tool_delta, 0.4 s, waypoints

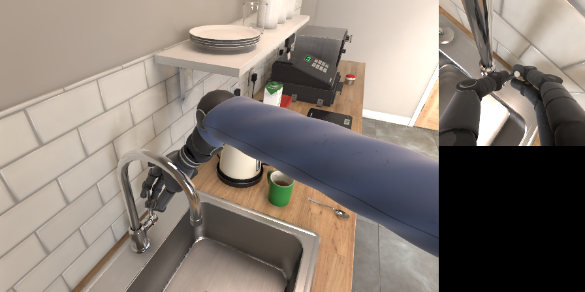R -181 523 508, -61 79 7, -16 -21 96, 3, tips 0 -16 176, 15 10 178, -15 8 178. Camera 659, 1 57 82, 100 -1 0

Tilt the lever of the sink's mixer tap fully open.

R487488492494508498497t500513494i500489494m500492496
